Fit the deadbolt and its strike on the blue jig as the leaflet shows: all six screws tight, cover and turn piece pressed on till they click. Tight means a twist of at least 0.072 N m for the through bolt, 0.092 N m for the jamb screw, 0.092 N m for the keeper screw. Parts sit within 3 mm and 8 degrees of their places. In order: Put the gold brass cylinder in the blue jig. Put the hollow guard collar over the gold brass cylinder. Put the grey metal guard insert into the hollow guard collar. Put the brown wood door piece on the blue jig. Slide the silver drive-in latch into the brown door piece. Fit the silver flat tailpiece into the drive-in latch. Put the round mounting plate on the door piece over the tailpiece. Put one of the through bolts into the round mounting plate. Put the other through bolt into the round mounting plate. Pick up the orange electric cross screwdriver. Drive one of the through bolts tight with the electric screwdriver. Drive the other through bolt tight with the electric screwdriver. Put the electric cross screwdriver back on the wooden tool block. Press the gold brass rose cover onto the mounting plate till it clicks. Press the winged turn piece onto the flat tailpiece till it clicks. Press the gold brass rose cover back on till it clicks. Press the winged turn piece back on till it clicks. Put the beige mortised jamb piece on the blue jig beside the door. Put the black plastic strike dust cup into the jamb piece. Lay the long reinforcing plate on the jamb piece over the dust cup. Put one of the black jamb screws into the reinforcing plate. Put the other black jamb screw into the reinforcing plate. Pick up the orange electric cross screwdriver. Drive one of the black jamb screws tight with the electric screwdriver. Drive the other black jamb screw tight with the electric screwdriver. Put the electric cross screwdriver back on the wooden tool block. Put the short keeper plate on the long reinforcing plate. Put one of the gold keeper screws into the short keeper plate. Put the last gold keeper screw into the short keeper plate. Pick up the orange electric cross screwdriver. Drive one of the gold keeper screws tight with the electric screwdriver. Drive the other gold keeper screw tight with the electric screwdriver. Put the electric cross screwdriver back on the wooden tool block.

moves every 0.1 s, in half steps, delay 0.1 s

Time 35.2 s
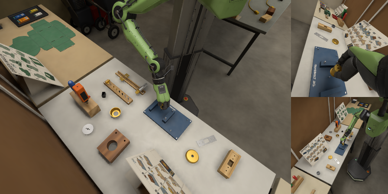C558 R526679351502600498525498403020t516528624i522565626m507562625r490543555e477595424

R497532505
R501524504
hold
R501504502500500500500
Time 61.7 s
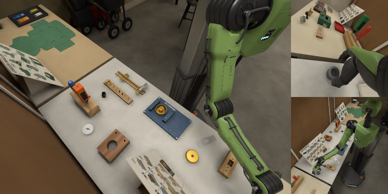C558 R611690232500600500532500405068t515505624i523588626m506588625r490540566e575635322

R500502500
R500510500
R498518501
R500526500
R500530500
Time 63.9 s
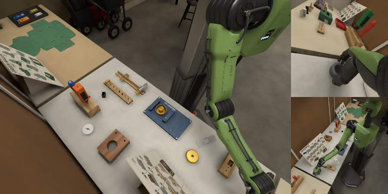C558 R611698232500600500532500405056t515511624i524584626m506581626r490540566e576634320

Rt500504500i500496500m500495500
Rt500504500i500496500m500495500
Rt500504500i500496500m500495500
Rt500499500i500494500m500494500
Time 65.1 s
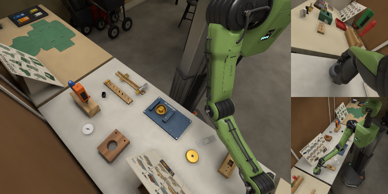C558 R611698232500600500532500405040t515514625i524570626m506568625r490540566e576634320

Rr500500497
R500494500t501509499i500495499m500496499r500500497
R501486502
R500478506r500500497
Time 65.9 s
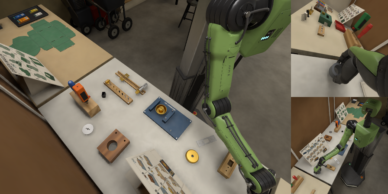C558 R610693234501600498532498405038t515515624i524570626m506567626r490541558e574637325

R457480562496510495500m500494498
R446478568498514494500t501512498r500501499
R440476569501516496500r500501499
R434478571505520494500r500501499
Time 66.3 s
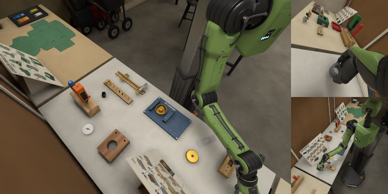C558 R602689246505600495526494404038t515515625i524569626m507567625r490542557e566643340

R434478569507522496500
R431478568507524496500
R428478569508524498500
R426480572510526497500
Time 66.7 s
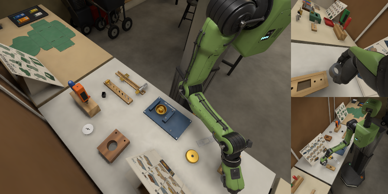C558 R587684263508600498508497400038t515515624i524570626m507567625r490543556e549644357

R428480571511528496500
R432480570511530496500
R435482567512532498500
R436486564512532498500
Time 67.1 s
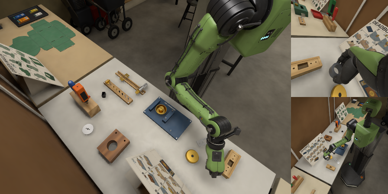C558 R573680276510599502490503401038t515515624i524570626m507567625r490543556e536641364

R436486562513534500500
R437486558511534501500
R439486553509534501500
R440488550507534502500
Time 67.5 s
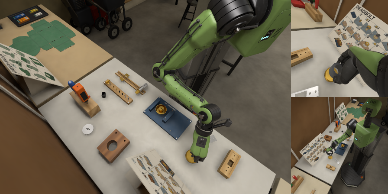C558 R559677291512599508464511407038t515516624i524570626m507567625r490543556e518631372

R442490548508534504500
R442492543506534505500
R443494537504534505500
R441496533502534506500
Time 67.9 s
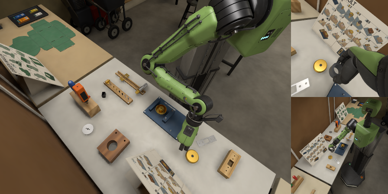C558 R548675299512599509445514418038t515516624i524570626m507567625r490543556e508624373

R441496531501536508500
R441498531501534508500
R442500529499534509500
R443500524497532509500
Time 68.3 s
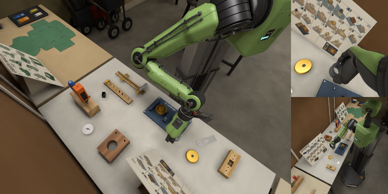C558 R534674307509599506423510437038t515516624i524570626m507567625r490543556e497612373

R443500520497530509500
R449502518497526509500
R454504515496522508500
R464504511496516508500
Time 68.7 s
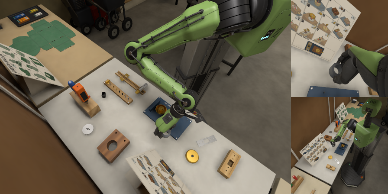C558 R522675311503600502411503454038t515516624i524570626m507567625r490543556e491605371

R475504508497510505500
R487502504499506503500
R494500502
Rt502512499
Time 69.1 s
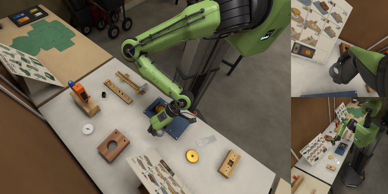C558 R518676312501600500409500460038t515516624i524570626m507567625r490543556e490603371

hold
hold
B498500502
B490500509
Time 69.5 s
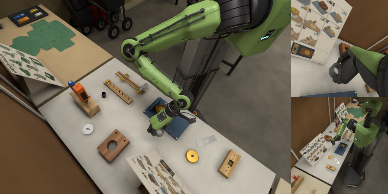C558 R517676312500600500408500460038t516515625i524570626m507567625r490543556e490603371

B480500520
B468499531
B458498541
B450498548
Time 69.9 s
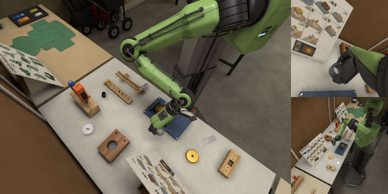C558 R519676314500600500411500455038t516515625i524570626m507567625r490543556e488603372

R501498502 B443497554
B437497561
B432496566
B430496567
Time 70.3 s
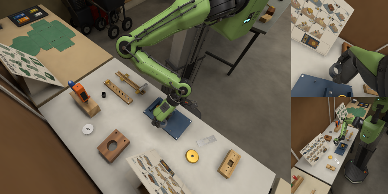C558 R523676326500600500420500440038t516515625i524570626m507567625r490543556e481603378

B429496568
B431496566
B434496564
B439496558
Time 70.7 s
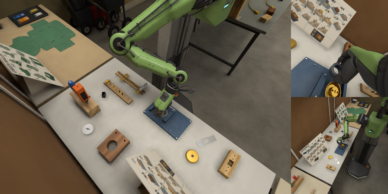C558 R524676338500600500431500427038t516515625i524570626m507567625r490543556e475603382

B446497551
Rt500512498m499494497 B454498543
B463498534
B474499525
